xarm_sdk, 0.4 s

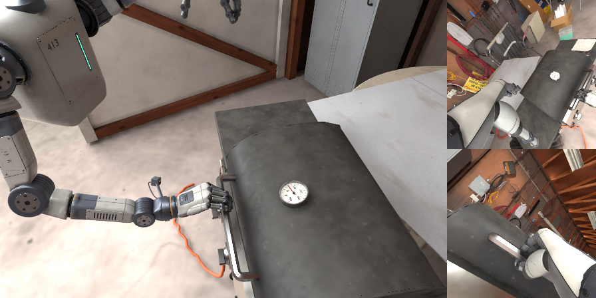R 510 -68 88, 69 38 -62, 55 29 78, 3, tips 15 37 123, 18 55 125, 4 54 124, -13 57 122, -28 62 109. L 436 109 529, 0 0 -100, -100 0 0, 96, tips 15 12 123, 21 -106 124, 4 -106 125, -13 -107 122, -28 -104 102. Camera 702 -538 796, -26 66 -70, 95 31 -6
right.set_servo_cartesian([510.2, -67.7, 88.1, 128.3, -0.2, 118.6])
right.set_gripper_position(24)
right.move_thumb(14.6, 36.7, 123.0)
right.move_index(18.2, 55.3, 124.8)
right.move_middle(3.5, 53.6, 124.1)
right.move_ring(-12.5, 56.9, 121.5)
right.move_little(-28.1, 62.1, 109.2)
left.set_servo_cartesian([436.1, 109.2, 528.9, 179.9, -0.1, -90.0])
left.set_gripper_position(850)
left.move_thumb(15.0, 12.0, 123.1)
left.move_index(21.1, -105.6, 124.2)
left.move_middle(4.0, -106.2, 125.3)
left.move_ring(-12.6, -106.9, 121.5)
left.move_little(-28.2, -104.4, 102.2)

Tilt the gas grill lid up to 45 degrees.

right.set_servo_cartesian([513.8, -66.0, 112.3, 130.0, -0.7, 118.5])
right.set_gripper_position(0)
right.move_thumb(18.9, 65.4, 109.1)
right.move_index(19.9, 36.4, 116.3)
right.move_middle(4.2, 46.9, 120.5)
right.move_ring(-12.0, 52.4, 119.8)
right.move_little(-27.2, 58.1, 108.2)
left.set_servo_cartesian([435.2, 108.8, 529.3, 180.0, 0.0, -90.0])
